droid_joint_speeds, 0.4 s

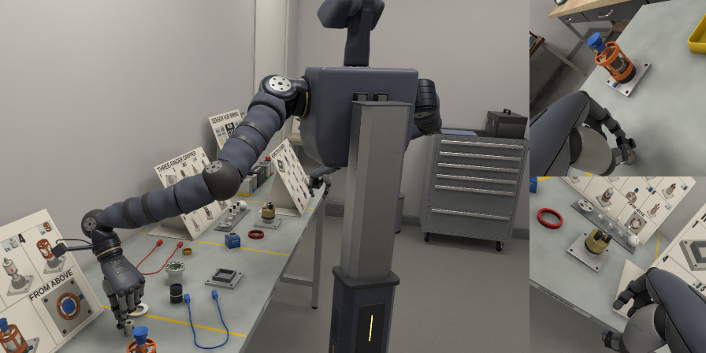R joints 65 44 -103 112 -137 36 -152, 431 -66 125, 1 0 -100, 53 85 1, 16, tips 15 25 124, 15 69 126, 7 43 74, -10 40 66, -21 39 60. L joints -52 32 62 61 41 -100 142, -176 651 60, 0 0 -100, 82 57 0, 0, tips 15 -35 124, 17 -58 125, 6 -44 69, -9 -40 61, -21 -39 55. Torso joints 890. Base. Camera -1066 547 632, 93 -24 -26, -24 -97 2

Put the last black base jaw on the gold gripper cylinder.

[0.00, 0.01, 0.00, 0.00, 0.00, 0.00, 0.00, 0.83, 0.000, 0.000, 0.000, 0.000, 0.000, 0.000, 0.000, 0.000, 0.000, 0.000, 0.000, 0.000, 0.000, 0.000, 0.000, -0.09, -0.08, 0.00, 0.26, -0.01, -0.04, -0.02, 1.00, 0.000, 0.000, 0.000, 0.000, 0.000, 0.000, 0.000, 0.000, -0.008, 0.000, 0.000, -0.004, -0.001, 0.000, -0.004, 0.000, 0.000, 0.000, 0.000]
